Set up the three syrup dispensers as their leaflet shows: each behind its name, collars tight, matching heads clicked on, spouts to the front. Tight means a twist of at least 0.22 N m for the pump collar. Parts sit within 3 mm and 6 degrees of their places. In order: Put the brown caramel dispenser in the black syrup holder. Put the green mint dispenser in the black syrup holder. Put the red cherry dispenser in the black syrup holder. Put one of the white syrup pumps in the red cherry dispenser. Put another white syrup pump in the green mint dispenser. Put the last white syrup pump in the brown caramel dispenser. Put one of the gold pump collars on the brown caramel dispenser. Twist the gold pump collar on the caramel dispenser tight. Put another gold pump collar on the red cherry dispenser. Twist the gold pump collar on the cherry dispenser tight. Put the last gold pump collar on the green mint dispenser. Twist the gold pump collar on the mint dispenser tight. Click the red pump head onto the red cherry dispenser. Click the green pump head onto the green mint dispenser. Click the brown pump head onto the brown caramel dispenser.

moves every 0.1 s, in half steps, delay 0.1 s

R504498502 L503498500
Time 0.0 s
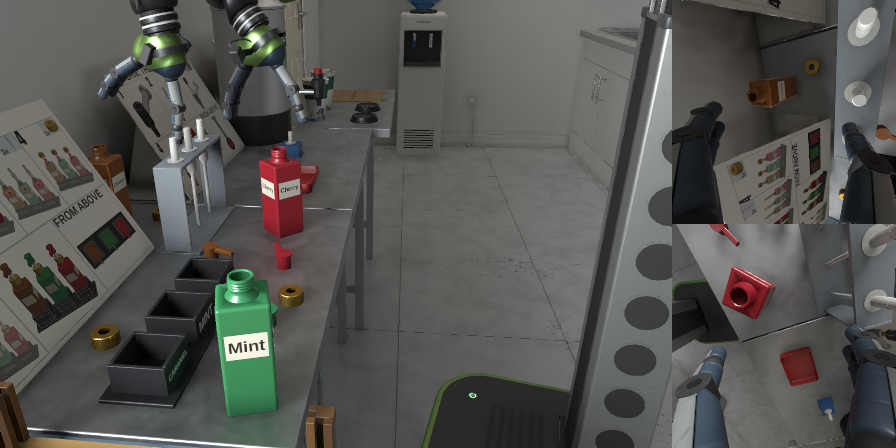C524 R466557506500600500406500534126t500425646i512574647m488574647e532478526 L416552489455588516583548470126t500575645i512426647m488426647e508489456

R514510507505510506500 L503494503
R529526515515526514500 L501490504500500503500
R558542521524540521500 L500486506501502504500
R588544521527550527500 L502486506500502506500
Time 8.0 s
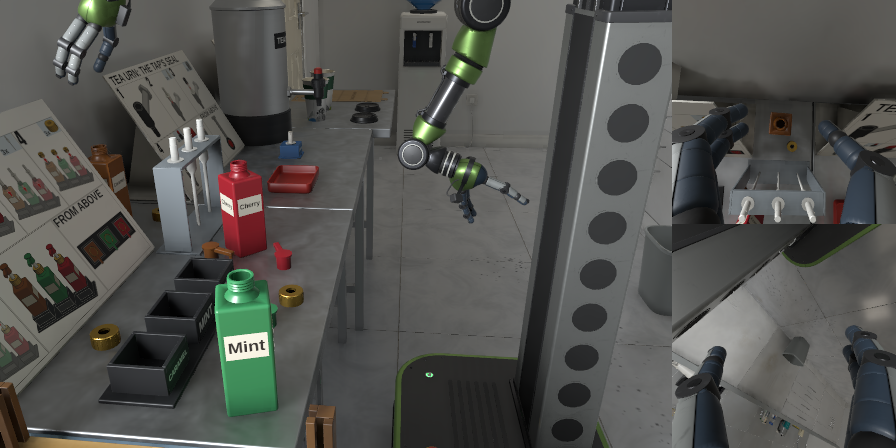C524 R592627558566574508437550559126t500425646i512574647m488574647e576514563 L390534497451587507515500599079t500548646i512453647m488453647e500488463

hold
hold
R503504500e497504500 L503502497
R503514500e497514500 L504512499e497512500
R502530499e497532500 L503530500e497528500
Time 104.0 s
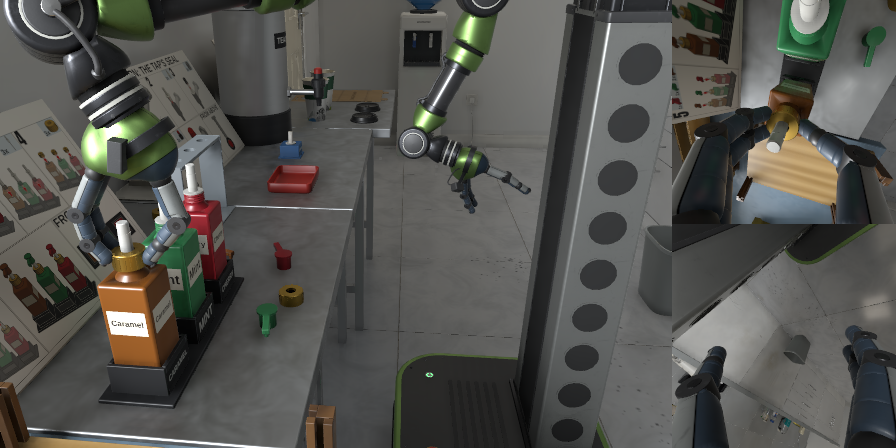C524 R592621558566574508437550559126t500425646i512574647m488574647e575507563 L444566383482598501598518498027t500523644i512479646m488479646e510484423

L502496499499650498500
L502498499499650498500
L500498500498650501500
L500498500498648501500
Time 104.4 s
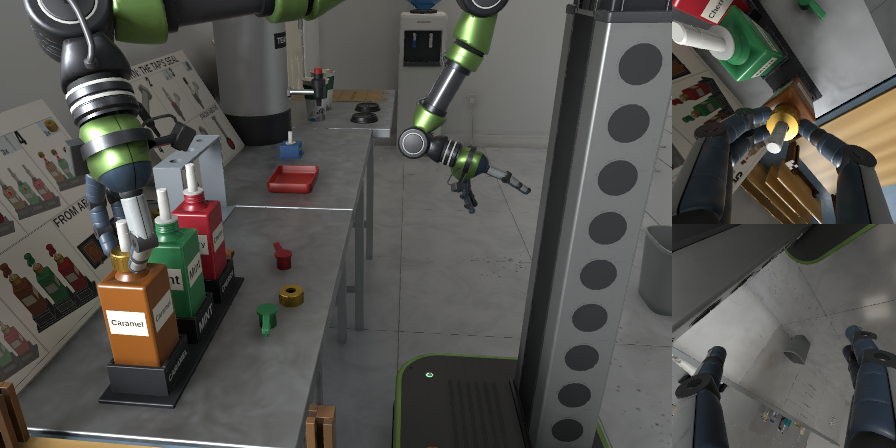C524 R592621558566574508437550559126t500425646i512574647m488574647e575507563 L444566383491598515555518419027t500523644i512479646m488479646e514488427

L500498500498648501500
L498498501498648501500
L498498501498648501500
L500498503498646501500
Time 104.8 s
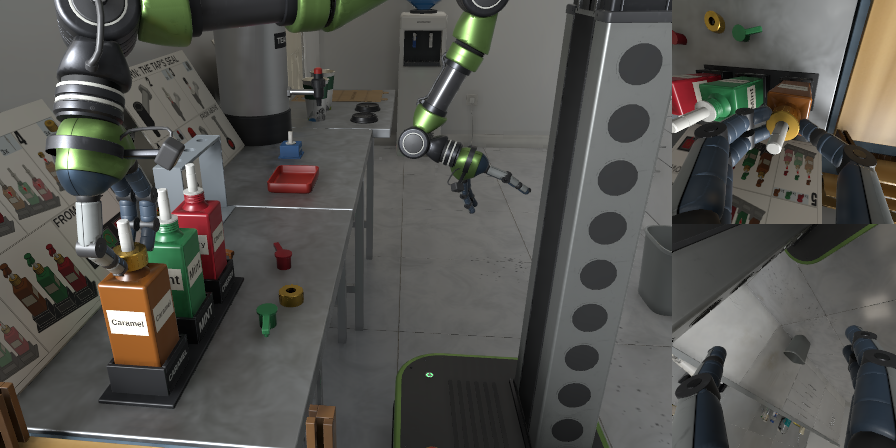C524 R592621558566574508437550559126t500425646i512574647m488574647e575507563 L444566383505598518476518405027t500523644i512479646m488479646e520493430

L498496501498612501500
hold
L502496499500526503500
hold
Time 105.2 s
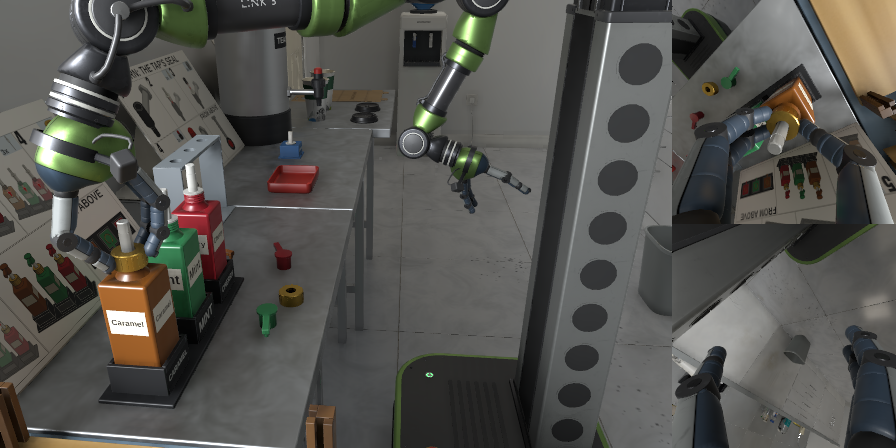C524 R592621558566574508437550559126t500425646i512574647m488574647e575507563 L443566383514598511427518433027t500523644i512479646m488479646e523495430

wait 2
Lt500487496i500511497m500511497
Lt500498500i500502500m500502500
Lt500501500i500499500m500499500
Lt500502500i500498500m500498500
